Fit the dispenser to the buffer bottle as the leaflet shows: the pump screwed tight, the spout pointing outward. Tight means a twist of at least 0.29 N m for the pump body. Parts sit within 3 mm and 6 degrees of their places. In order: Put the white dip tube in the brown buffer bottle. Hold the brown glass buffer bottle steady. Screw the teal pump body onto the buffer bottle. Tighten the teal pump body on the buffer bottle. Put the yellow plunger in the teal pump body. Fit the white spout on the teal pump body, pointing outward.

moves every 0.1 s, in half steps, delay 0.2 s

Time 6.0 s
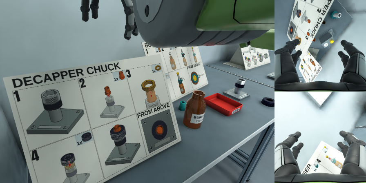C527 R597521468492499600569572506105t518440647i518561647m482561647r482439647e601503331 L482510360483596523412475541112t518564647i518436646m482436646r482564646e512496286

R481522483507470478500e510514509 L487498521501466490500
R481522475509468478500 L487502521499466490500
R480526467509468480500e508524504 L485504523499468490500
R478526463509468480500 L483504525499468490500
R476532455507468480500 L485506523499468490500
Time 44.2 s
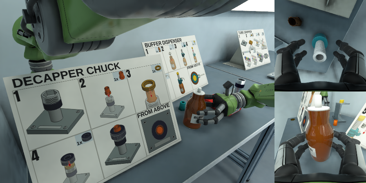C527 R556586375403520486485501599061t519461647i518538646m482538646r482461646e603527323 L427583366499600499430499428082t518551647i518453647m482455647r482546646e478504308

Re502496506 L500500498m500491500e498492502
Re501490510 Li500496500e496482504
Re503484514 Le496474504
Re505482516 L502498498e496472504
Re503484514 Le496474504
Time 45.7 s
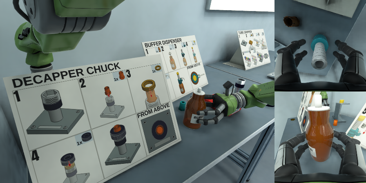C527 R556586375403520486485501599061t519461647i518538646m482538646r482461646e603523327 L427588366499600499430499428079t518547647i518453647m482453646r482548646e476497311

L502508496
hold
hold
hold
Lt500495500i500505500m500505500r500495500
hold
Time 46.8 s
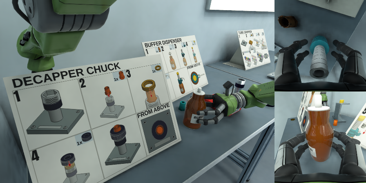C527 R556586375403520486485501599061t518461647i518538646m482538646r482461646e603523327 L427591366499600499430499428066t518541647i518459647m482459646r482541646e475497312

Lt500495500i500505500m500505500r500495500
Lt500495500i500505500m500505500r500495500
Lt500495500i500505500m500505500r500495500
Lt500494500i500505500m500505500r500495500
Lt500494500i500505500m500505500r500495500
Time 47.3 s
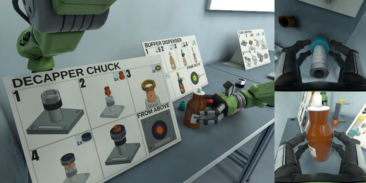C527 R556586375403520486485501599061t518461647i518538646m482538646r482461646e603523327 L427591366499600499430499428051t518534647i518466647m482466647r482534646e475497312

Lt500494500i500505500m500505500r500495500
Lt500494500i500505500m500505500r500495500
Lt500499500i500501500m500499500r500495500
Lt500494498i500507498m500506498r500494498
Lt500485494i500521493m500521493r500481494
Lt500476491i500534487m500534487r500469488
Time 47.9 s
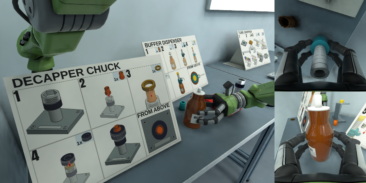C527 R556586375403520486485501599061t518461647i518538646m482538646r482461646e603523327 L427591366499600499430499428040t519527647i518471647m482470647r482527647e475497312

Lt500477491i500533487m500533487r500470488
Lt499483494i500524492m500524492r500477492
hold
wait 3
Rr500539488 L500476498
L498452496502502500500
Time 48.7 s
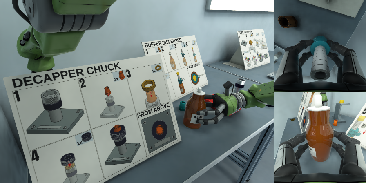C527 R556586375403520486485501599061t518461647i518538646m482538646r482461646e603523327 L427591366499600499430499428033t519524646i518475646m482475646r482524646e475497312

L500434498t499481494i500526491m500525491r500475491
L506430498t499479492i500529489m500529489r500472489
L510424505t499477490i500532486m500532486r500469486
L512422509t500475490i500534485m500533486r500467485
L515420513
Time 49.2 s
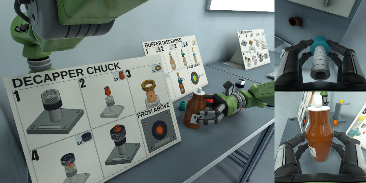C527 R556586375403520486485501599061t518461647i518538646m482538646r482461646e603523327 L427579366499600500430499429033t519524646i518475646m482475646r482524646e478498308

L519418517t499476490r500468486
L521420519
L523422519e505460516
Re500500502 L531424524
L539424526
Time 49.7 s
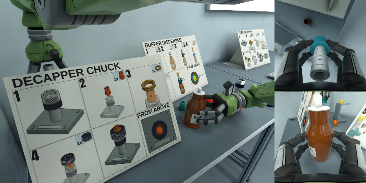C527 R556586375403520485485501599061t518461647i518538646m482538646r482461646e603523327 L431559369498600501430499429032t519523646i518475646m482475646r482524645e481494308

L547428528
L549428529
L557436529
L564442531
L574446534e531468520
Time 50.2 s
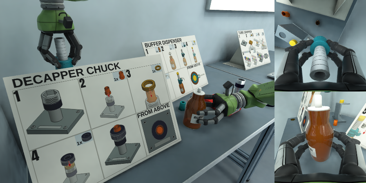C527 R556586375403520485485501599061t519461647i518538646m482538646r482461646e603522327 L441540377499600500430499429032t519523646i518475646m482475646r482523645e485485312

L580448534
L584454534
L586462532
L592464535
L598468535
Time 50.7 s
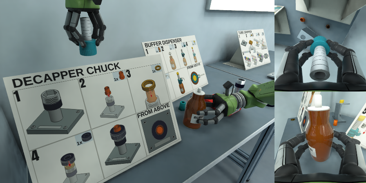C527 R556586375403520485485501599061t519461647i518538646m482538646r482461646e603522327 L460527386499600500430499429032t519523646i518475646m482475646r482523645e494479316

L603472529
L607476523
L607480518e548486510
Re498506498 L608484512
L606492505
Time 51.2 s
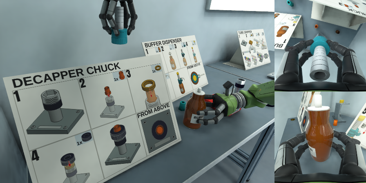C527 R556586375403520486485501599061t519461647i518538646m482538646r482461646e603522328 L489519395498600500430499429032t519523646i518475646m482475646r482523645e508474322

L602500499
L598502493
L601510487i501534485m501533486r501468486
L595512483
L587512480
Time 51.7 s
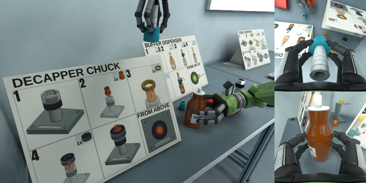C527 R556586376403520486485501599061t519461647i518538646m482538646r482461646e603522327 L514518397498600500430499429032t519523646i518475646m482475646r482523645e518476321

L577518476
L569524474t499477491i501534485m501533486r501468486
L564528469i501534485m501533486r501468486
L560530467i501534485m501533486r501468486e523522477
L552534467i501534485m501533486r501468486
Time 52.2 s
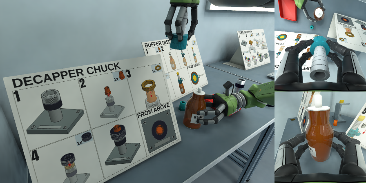C527 R556586376403520486485501599061t519461647i518538646m482538646r482461646e603522327 L536523392498600500430499429032t519523646i518475646m482475646r482523645e528482318

L542536468i501534485m501533486r501468486
L534542470i501534485m501533486r501468486
L529542471i501534485m501533486r501468486
L523538475i501534485m501533486r501468486
L519536475i501534485m501533486r501468486
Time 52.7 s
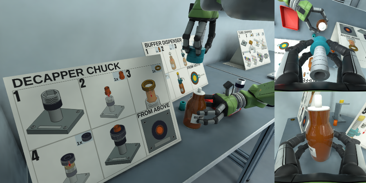C527 R556586375403520486485501599061t519461647i518538646m482538646r482461646e603522327 L550534384499600500430499429032t519523646i518475646m482475646r482523645e534492310

L515536475i501534485m501533486r501468486
L509536476i501534485m501533486r501468486
L507536480i501534485m502533486r501468486
L505532484i502534485m502533486r502468486
L503530488i502534485m502533486r502468486
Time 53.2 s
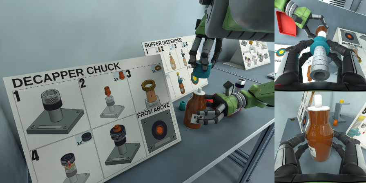C527 R556586375403520486485501599061t519461647i518538646m482538646r482461646e603522327 L554543379499600500430499429031t519523646i518475646m482475646r482523645e534498305

L500524492i502534485m502533486r502468486
L498516496i502534485m502533486r502468486
Li502534485m502533486r502468486
Li502534485m502533486r502468486
Li502534485m502533486r502468486
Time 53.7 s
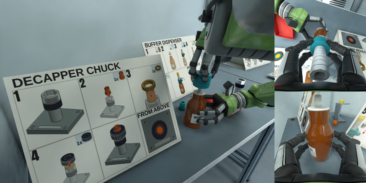C527 R556586376403520486485501599061t519461647i518538646m482538646r482461646e603522327 L555550376499600500430499429031t519523646i518475646m482475646r482523645e534502303

L500498496i502534485m502533486r502468486
Li502534485m502533486r502468486
L498498496i502534485m502533486r502468486
Li502534485m502533486r502468486
Li502534485m502533486r502468486
Li502534485m502533486r502468486
Li502534485m502533486r502468486
Li502534485m502533486r502468486
L498502496i502534485m502533486r502468486
L498506494i502534485m502533486r502468486
L498508492i502534485m502533486r502468486
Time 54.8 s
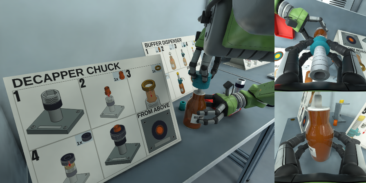C527 R556586376403520486485501599061t519461647i518538646m482538646r482461646e603522327 L555550376499600500430499429031t519523646i518475646m482475646r482523645e534503303

L498506496i502534485m502533486r502468486
L498506498i502534485m502533486r502468486
L500508498i502534485m502533486r502468486
L500508498i502534485m502533485r502468485
L500508498i502534485m502533485r502468485
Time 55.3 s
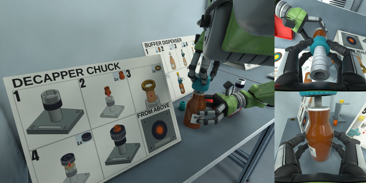C527 R556586376403520486485501599061t519461647i518538646m482538646r482461646e603522327 L554553376499600500430499429031t519523646i518475646m482475646r482523645e534504302

L500504498i502534485m502533486r502468486
Li502534485m502533486r502468486
L500498498i502534485m502533486r502468486
Li502534485m502533486r502468486
Li502534485m502533486r502468486
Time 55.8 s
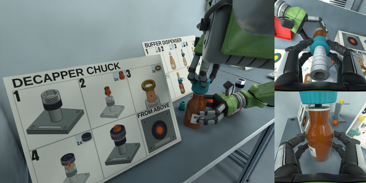C527 R556586376403520486485501599061t519461647i518538646m482538646r482461646e603522327 L555555376499600500430499429031t519523646i518475646m482475646r482523645e534505302

L500500496i503534485m503533486r503468486
L500502496i503534485m503533486r503468486
L500504496i503534485m503533486r503468486
L500504498i503534485m503533486r503468486
L500504498i503534485m503533486r503468486
Lt498478491i503534485m503533486r503468486
L498502496i503534484m503533485r503468485
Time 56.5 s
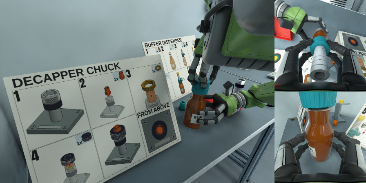C527 R556586376403520486485501599061t519461647i518538646m482538646r482461646e603522327 L555556376499600500430499429031t519523646i518475646m482475646r482523645e534505302

L498504496i503534484m503533485r503468485
L498504496i503534485m503533485r503468485
L500502498i503533485m503533485r503468485
L500504498i503533485m503533485r503468485
L500506498i503533485m503533485r503468485
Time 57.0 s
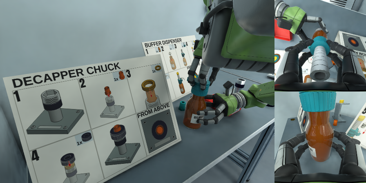C527 R556586376403520486485501599061t519461647i518538646m482538646r482461646e603522327 L555557375499600500430499429031t519523646i518475646m482475645r482523645e533506301

L500498498i503533485m503533485r503468485
Li503533485m503533485r503468485
Li503533485m503533485r503468485
Li503533485m503533485r503468485
L498498496i503533485m503533485r503468485
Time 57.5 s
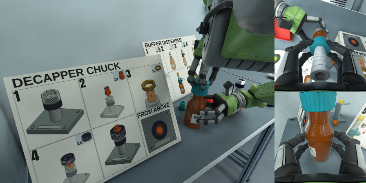C527 R556586376403520486485501599061t519461646i518538646m482538646r482461646e603522327 L555557376499600500430499429031t519523646i518476645m482475645r482523645e534506302

Li503533485m503533485r503468485
Li503533485m503533485r503468485
L500500498i503533485m503533485r503468485
Ri501463489m501463489r501539487 L500504498i503533485m503533485r503468485
L500504498i503533485m503533485r503468485
L498504496500506500500i503533485m503533485r503468485
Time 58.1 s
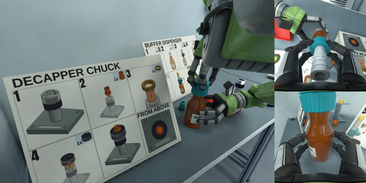C527 R556586376403520486485501599061t519461646i518538646m482538646r482461646e603522327 L555557376499600500430499429031t519523646i518476645m482475645r482523645e533506301

L498504496500520500500i503533485m503533485r503468485
L498504498500532500500i503533485m503533485r503468485
L498504498500536500500i503533485m503533485r503468485
L498504496500536500500i503533485m503533485r503468485
L498504496500536500500i503533485m503533485r503468485
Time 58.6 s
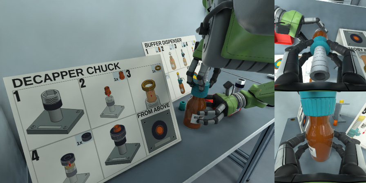C527 R556586375403520486486501599061t518461646i518538646m482538646r482461646e603522327 L555558376499600500417499444031t519523646i518476645m482475645r482523645e533506302

L498504496500536500500i503533485m503533485r503468485
L498504496502536500500i503533485m503533485r503468485
L500504496502536500500i503533485m503533485r503468485
L500504496500536500500i503533485m503533485r503468485
L498504496500536500500i503533485m503533485r503468485
